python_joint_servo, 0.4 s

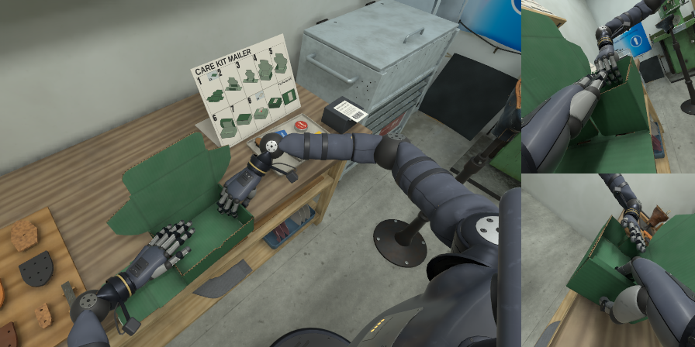R joints 68 40 -79 81 116 -56 -64, 547 -100 859, 0 18 -98, 2 98 18, 9, tips 16 40 121, 21 63 125, 4 64 124, -12 88 122, -28 66 109. L joints 41 39 -50 72 130 -60 -77, 544 113 836, -6 -61 -79, -25 78 -58, 28, tips 54 -105 74, 27 -143 97, 4 -153 102, -17 -145 98, -40 -122 86. Torso joints 669. Base. Camera 205 178 1578, 44 -46 -78, -69 -72 4
right.servo_j([1.178, 0.703, -1.386, 1.422, 2.022, -0.976, -1.120])
right.gripper.move(0.009)
right.move_thumb(0.016, 0.040, 0.121)
right.move_index(0.021, 0.063, 0.125)
right.move_middle(0.004, 0.064, 0.124)
right.move_ring(-0.012, 0.088, 0.122)
right.move_little(-0.028, 0.066, 0.109)
left.servo_j([0.719, 0.673, -0.881, 1.258, 2.263, -1.054, -1.350])
left.gripper.move(0.028)
left.move_thumb(0.054, -0.105, 0.074)
left.move_index(0.027, -0.143, 0.097)
left.move_middle(0.004, -0.153, 0.102)
left.move_ring(-0.017, -0.145, 0.098)
left.move_little(-0.040, -0.122, 0.086)
torso.move(0.669)
base.move(0.000, 0.000, 0.000)

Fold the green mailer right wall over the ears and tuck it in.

right.servo_j([1.178, 0.701, -1.385, 1.419, 2.024, -0.973, -1.119])
right.gripper.move(0.000)
right.move_thumb(0.019, 0.065, 0.109)
right.move_index(0.020, 0.047, 0.119)
right.move_middle(0.004, 0.057, 0.122)
right.move_ring(-0.012, 0.080, 0.122)
right.move_little(-0.028, 0.063, 0.109)
left.servo_j([0.719, 0.660, -0.890, 1.230, 2.266, -1.069, -1.343])
left.gripper.move(0.029)
left.move_thumb(0.056, -0.104, 0.075)
left.move_little(-0.039, -0.119, 0.089)
